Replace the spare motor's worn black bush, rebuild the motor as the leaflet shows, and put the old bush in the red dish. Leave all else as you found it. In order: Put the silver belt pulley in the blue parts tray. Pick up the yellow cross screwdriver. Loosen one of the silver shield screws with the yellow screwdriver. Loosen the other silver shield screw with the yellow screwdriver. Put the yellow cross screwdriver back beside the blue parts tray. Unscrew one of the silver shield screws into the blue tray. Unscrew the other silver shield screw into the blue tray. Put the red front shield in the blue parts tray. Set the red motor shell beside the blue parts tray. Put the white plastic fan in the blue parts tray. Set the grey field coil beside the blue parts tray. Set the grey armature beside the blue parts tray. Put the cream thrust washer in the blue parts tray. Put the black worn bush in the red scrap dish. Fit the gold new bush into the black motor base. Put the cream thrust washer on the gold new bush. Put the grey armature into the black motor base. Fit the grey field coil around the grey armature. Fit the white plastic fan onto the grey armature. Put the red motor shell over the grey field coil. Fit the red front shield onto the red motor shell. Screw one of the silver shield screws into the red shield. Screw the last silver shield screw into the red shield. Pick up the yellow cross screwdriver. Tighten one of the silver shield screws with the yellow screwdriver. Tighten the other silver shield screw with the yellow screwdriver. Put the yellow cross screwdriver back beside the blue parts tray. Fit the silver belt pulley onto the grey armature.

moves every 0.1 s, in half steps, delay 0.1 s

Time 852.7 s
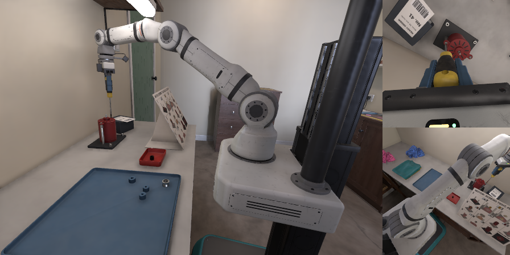C519 R398532473500600499555499416031e482473432

hold
hold
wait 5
R500498500500480500500
R502498500500446500500
R502498500500420500500
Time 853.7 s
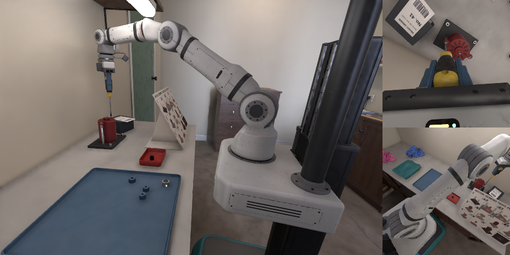C519 R398532473500600499563499422031e482474432

R500498500500412500500
R500500500500410500500
R500500500500408500500
R502498500500408500500
R502498500500410500500
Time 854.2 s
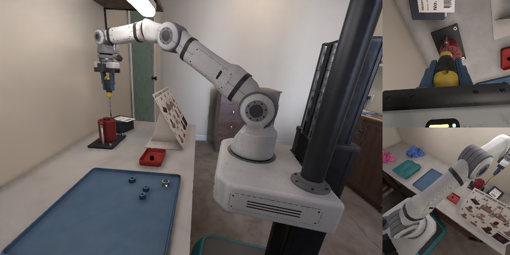C519 R398532473501600499599499489031e481474432

R502500500500410500500
R500500500500410500500
R500498500500408500500
R500500502500408500500
R502500502500408500500
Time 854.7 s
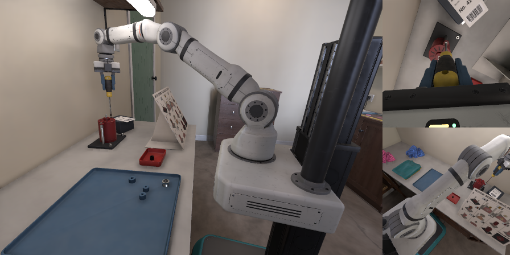C519 R399532473501600500577499564031e481475432

R502500498502410500500
R500498498502410500500
R500498500500408500500
R500498502500408500500
R502498502500410500500
